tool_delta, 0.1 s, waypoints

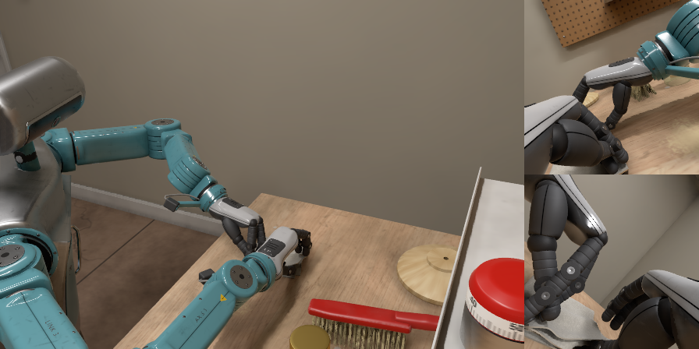R 35 613 774, 38 78 50, 47 -63 62, 25, tips 15 27 125, 21 67 125, 4 67 126. L -54 623 783, 16 87 -47, -91 32 26, 0, tips 12 -60 119, 21 -43 123, 4 -41 121. Camera 642, -2 48 88, 100 5 0

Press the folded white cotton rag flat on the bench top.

R500499501499500499501t500500500i500500501m500500500 L499500501500500500501t507479487i496519489m501505497
